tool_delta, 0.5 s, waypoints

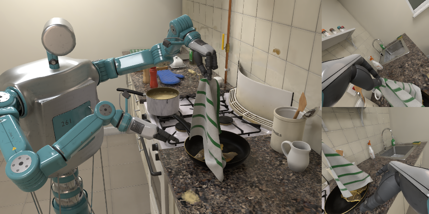R 0 505 889, 65 56 52, 62 1 -79, 64, tips 15 -7 124, 16 100 125, 6 44 74. L 157 330 975, 19 95 -24, -59 31 74, 0, tips 14 -37 124, 17 -49 125, 7 -45 63. Camera 1592, -1 41 91, 100 3 0

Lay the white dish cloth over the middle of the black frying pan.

R512502558514510500467t500523500i500477500m500500501 L500500500t506465482i507532480m500500500
